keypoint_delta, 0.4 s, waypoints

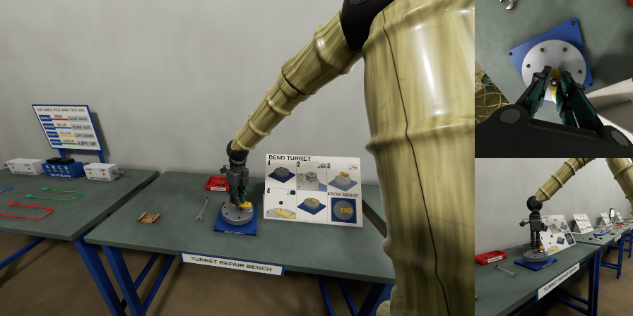R 0 427 576, -1 100 1, 74 0 67, 20. Base. Camera 533, 0 37 93, 100 0 0

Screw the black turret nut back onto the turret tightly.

R500500500528501486471500512 B500500500
